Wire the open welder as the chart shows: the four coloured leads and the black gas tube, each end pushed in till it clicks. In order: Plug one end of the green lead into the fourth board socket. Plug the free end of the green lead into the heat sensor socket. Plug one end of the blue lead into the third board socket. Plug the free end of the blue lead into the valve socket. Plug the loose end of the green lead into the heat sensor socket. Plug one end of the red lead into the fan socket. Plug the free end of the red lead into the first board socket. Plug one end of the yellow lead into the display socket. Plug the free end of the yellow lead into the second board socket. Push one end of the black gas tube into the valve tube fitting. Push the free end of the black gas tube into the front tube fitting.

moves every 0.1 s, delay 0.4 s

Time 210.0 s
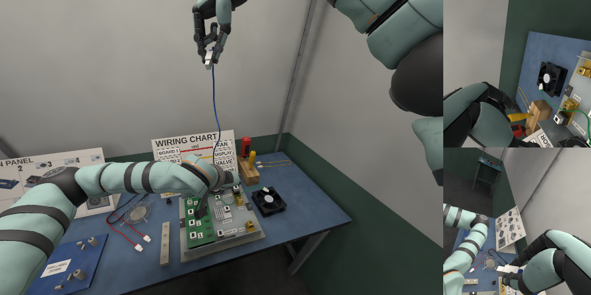C535 R496502328492596475406500533001t513530604i513548606m505538552e562503290 L504592332485582556404500474034t512493604i513429605m505464562e416562302

hold
hold
hold
hold
hold
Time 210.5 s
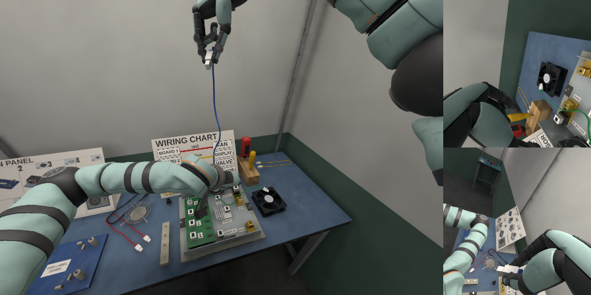C535 R496502328492596475406500533001t513530604i513548606m505538552e562503290 L504592332485582556404500474034t512493604i513429605m505464562e416562302

hold
hold
hold
hold
hold
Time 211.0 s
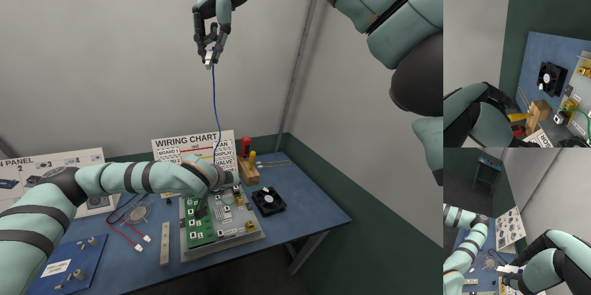C535 R496502328492596475406500533001t513530604i513548606m505538552e562503290 L504592332485582556404500474034t512493604i513429605m505464562e416562302

hold
hold
hold
hold
hold
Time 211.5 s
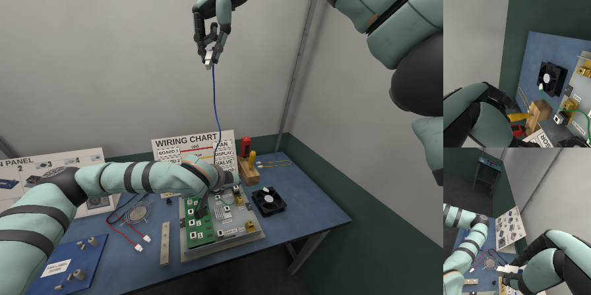C535 R496502328492596475406500533001t513530604i513548606m505538552e562503290 L504592332485582556404500474034t512493604i513429605m505464562e416562302

hold
hold
hold
hold
hold
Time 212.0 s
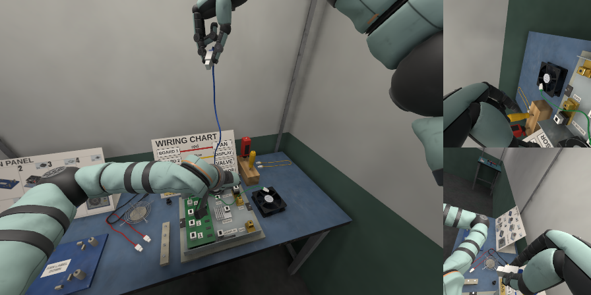C535 R496502328492596475406500533001t513530604i513548606m505538552e562503290 L504592332485582556404500474034t512493604i513429605m505464562e416562302

hold
hold
hold
hold
hold
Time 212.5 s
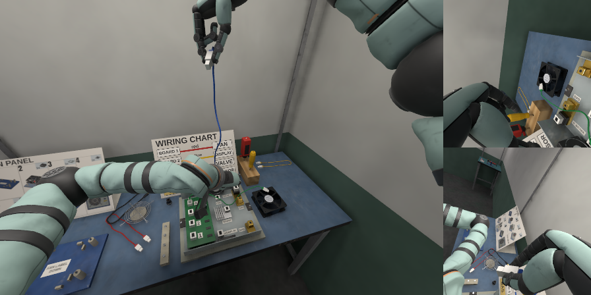C535 R496502328492596475406500533001t513530604i513548606m505538552e562503290 L504592332485582556404500474034t512493604i513429605m505464562e416562302

hold
hold
hold
hold
hold
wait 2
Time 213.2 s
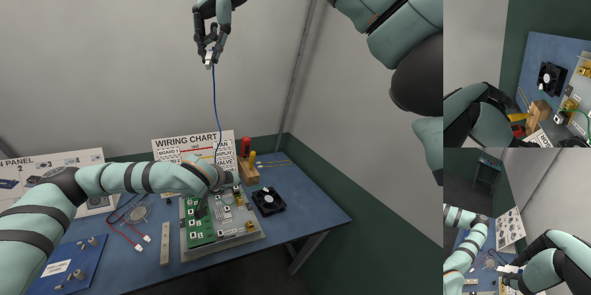C535 R496502328492596475406500533001t513530604i513548606m505538552e562503290 L504592332485582556404500474034t512493604i513429605m505464562e416562302

hold
L499501502498498503500
L499503506495496507500
L499506510494495510500
R501499498 L499508513493495512500
L498508514492494513500
L498507514492494513500
L497507514492494513500
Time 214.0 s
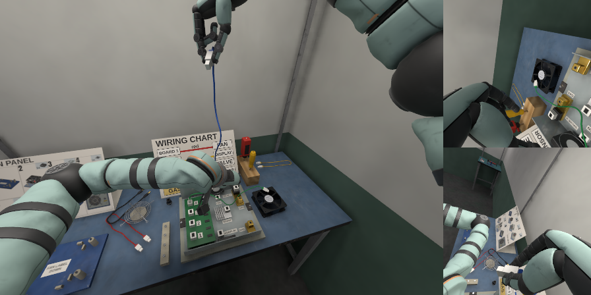C535 R496502328492596475406500533001t513530604i513548606m505538552e562503290 L503594335475583550405489469034t512493604i513429605m505464562e420559304

L497507514492494512500
L498506512494495510500
L499505508496496508500
L499502503497498504500
L500499500499500501500
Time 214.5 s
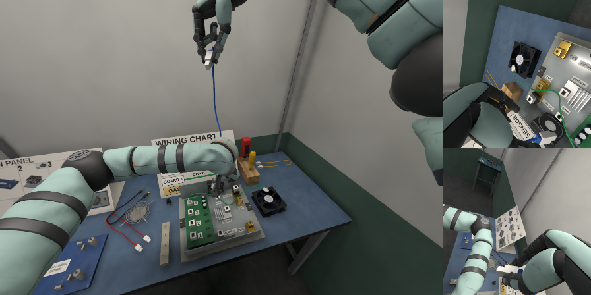C535 R496502327492596475406500533001t513530604i513548606m505538552e562503290 L501599343450580532415462463034t512493604i513429605m505464562e432553307

hold
hold
hold
hold
hold
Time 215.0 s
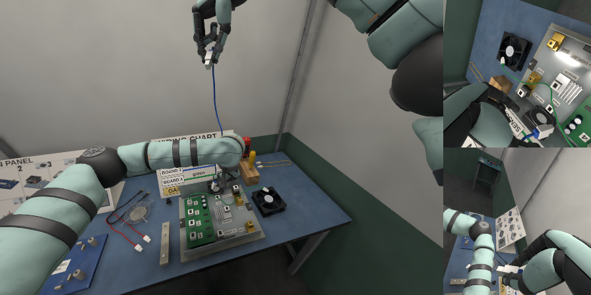C535 R495502327492596475406500533001t513530604i513548606m505538552e562503290 L500601345443578526420453462034t512493604i513429605m505464562e436552308

hold
hold
hold
hold
hold
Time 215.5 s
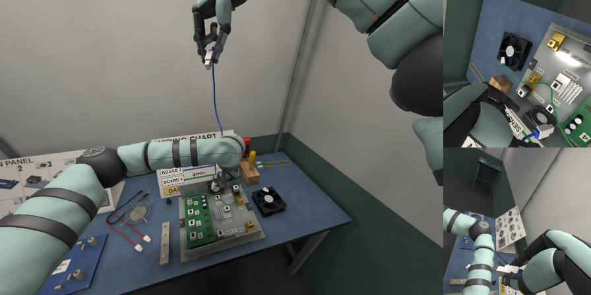C535 R496502327492596475406500533001t513530604i513548606m505538552e562503290 L500601345443578526420454462034t512493604i513429605m505464562e436552308

hold
hold
hold
L496503500502497500500t500498500i500501500
L493508501503495499500t500495500i500504500
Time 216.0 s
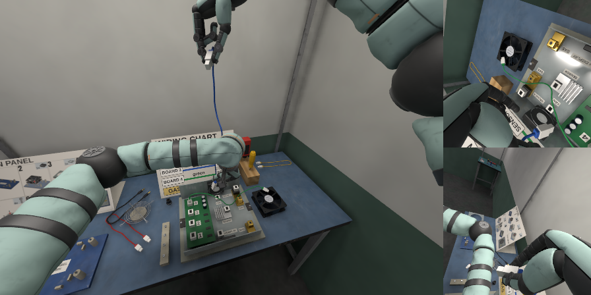C535 R496502327492596475406500533001t513530604i513548606m505538552e562503290 L500601345443578526420454462034t512493604i513429605m505464562e436552308

L491512502503494498500t501486499i501513499m500500498
L490514503504493499500t500496500i500504500m500499500
L491511502503495499500t500496500i500504500m500500501
L493508501t500496500i500505500m500500501
L495506501501499500500t501487498i501514497m500500498
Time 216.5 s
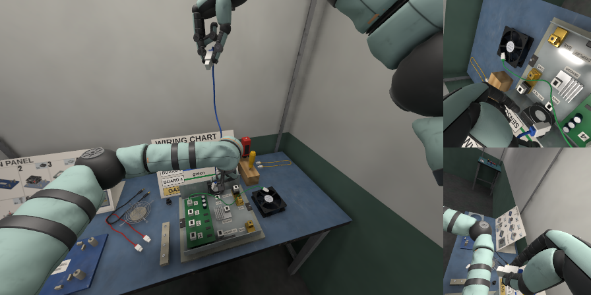C535 R496502327492596475406500533001t513530604i513548606m505538552e561503290 L498604346442578525422456456026t513487604i513434605m505464562e434554308

L497504501t500498500i500502500m501500500
L498501500t500494499i500506499m500500499
Lt499504501i499495501m500500501
Rt504527487i505474487
Lt499501501i499499501
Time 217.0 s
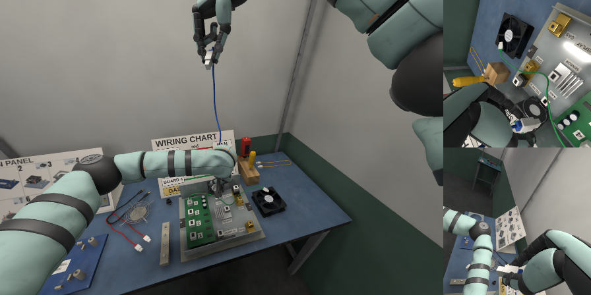C535 R496502327492596475406500533001t513530604i513548606m505538552e562503290 L494610348442577525424458450010t514477603i514446604m505463561e432557307

Lt500496500i500503500
Lt500495500i500504500
Lt500495500i500505500
Lt500496500
Lt500496500i500504500
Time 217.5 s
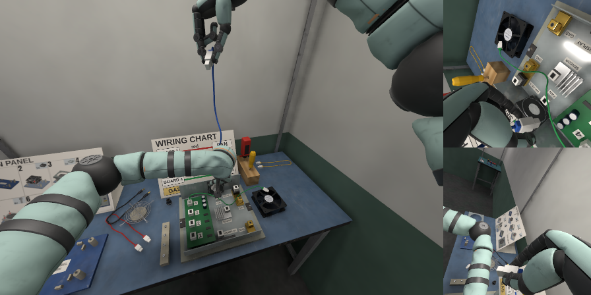C535 R496502327492596475406500533000t513530604i514548606m505538552e562503290 L494610348442577525424458450012t513478604i513443605m505463562e432557307

Lt500496500i501505500
Lt500496500i501505500
Lt500499500i500502500
Lt501488496i502512496m500500499
Lt502478491i504522490m500500497
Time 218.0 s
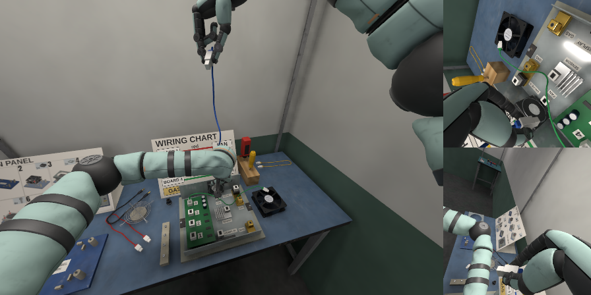C535 R496502327492596475406500533000t513530604i514548606m505538552e562503290 L494610348442577525424458450003t513472605i513449605m505463562e432557307

Lt503472487i505527486
Lm500500497
Lt503474488m500500497
R501499499 L499497498
R507501504504498500500 L491491496501502496500m500500497
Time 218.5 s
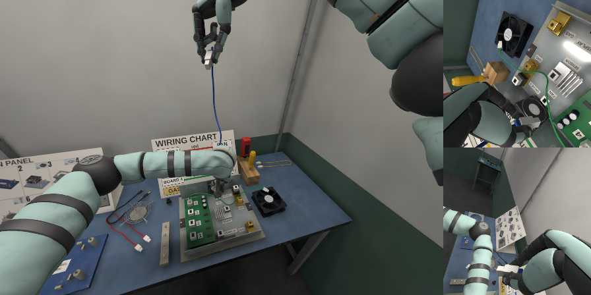C535 R496502327492596475406500533000t513530604i514548606m505538552e562503290 L494610348442577525424458450000t513470604i513451605m505463560e432557307

R512504510507496500500 L483485493503505492500
R509509511508496500500 L474485491505508489500e453507486
R505517509509496500500 L467492491506509487500m500500498
R503531501509496500500 L464506490506510487500
R503546495508496500500 L465521490506510487500
